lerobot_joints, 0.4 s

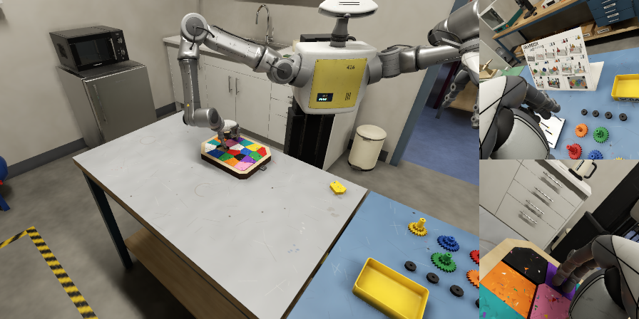R joints 16 119 -78 119 -45 66 20, 142 -466 892, -12 14 -98, -70 69 18, 58, tips 12 13 134, 26 86 135, 7 87 135, -11 46 61. L joints 103 61 -68 118 80 -89 80, 616 117 1240, 0 0 -100, -100 0 0, 104, tips 9 10 133, 25 -112 135, 7 -113 135, -11 -113 131. Torso joints 705. Base. Camera 1199 -510 1543, -81 7 -58, 9 100 0
{"right_j1.pos": 15.7, "right_j2.pos": 119.2, "right_j3.pos": -77.7, "right_j4.pos": 118.8, "right_j5.pos": -45.4, "right_j6.pos": 66.1, "right_j7.pos": 20.1, "right_grip.pos": 55, "right_thumb_x.pos": 12.4, "right_thumb_y.pos": 12.6, "right_thumb_z.pos": 133.9, "right_index_x.pos": 25.6, "right_index_y.pos": 86.0, "right_index_z.pos": 135.2, "right_middle_x.pos": 7.0, "right_middle_y.pos": 86.7, "right_middle_z.pos": 135.3, "right_ring_x.pos": -10.8, "right_ring_y.pos": 45.8, "right_ring_z.pos": 60.9, "left_j1.pos": 102.6, "left_j2.pos": 61.3, "left_j3.pos": -67.6, "left_j4.pos": 118.4, "left_j5.pos": 80.4, "left_j6.pos": -89.0, "left_j7.pos": 80.2, "left_grip.pos": 100, "left_thumb_x.pos": 8.8, "left_thumb_y.pos": 9.9, "left_thumb_z.pos": 133.1, "left_index_x.pos": 24.9, "left_index_y.pos": -112.4, "left_index_z.pos": 134.9, "left_middle_x.pos": 6.5, "left_middle_y.pos": -112.6, "left_middle_z.pos": 135.3, "left_ring_x.pos": -11.3, "left_ring_y.pos": -113.2, "left_ring_z.pos": 131.3, "t1.pos": 704.7, "forward.pos": 0.0, "left.pos": 0.0, "turn_left.pos": 0.0}

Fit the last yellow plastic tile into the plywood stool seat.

{"right_j1.pos": 16.7, "right_j2.pos": 122.1, "right_j3.pos": -75.9, "right_j4.pos": 121.0, "right_j5.pos": -45.2, "right_j6.pos": 68.4, "right_j7.pos": 20.5, "right_grip.pos": 55, "right_thumb_x.pos": 12.5, "right_thumb_y.pos": 14.2, "right_thumb_z.pos": 133.8, "right_index_x.pos": 25.6, "right_index_y.pos": 86.9, "right_index_z.pos": 135.2, "right_middle_x.pos": 6.9, "right_middle_y.pos": 87.0, "right_middle_z.pos": 135.3, "right_ring_x.pos": -10.8, "right_ring_y.pos": 43.5, "right_ring_z.pos": 70.1, "left_j1.pos": 102.5, "left_j2.pos": 61.4, "left_j3.pos": -67.6, "left_j4.pos": 118.4, "left_j5.pos": 80.4, "left_j6.pos": -89.0, "left_j7.pos": 80.2, "left_grip.pos": 100, "left_thumb_x.pos": 8.8, "left_thumb_y.pos": 9.9, "left_thumb_z.pos": 133.1, "left_index_x.pos": 24.9, "left_index_y.pos": -112.5, "left_index_z.pos": 134.8, "left_middle_x.pos": 6.5, "left_middle_y.pos": -112.5, "left_middle_z.pos": 135.3, "left_ring_x.pos": -11.3, "left_ring_y.pos": -113.2, "left_ring_z.pos": 131.3, "t1.pos": 704.6, "forward.pos": 0.0, "left.pos": 0.0, "turn_left.pos": 0.0}
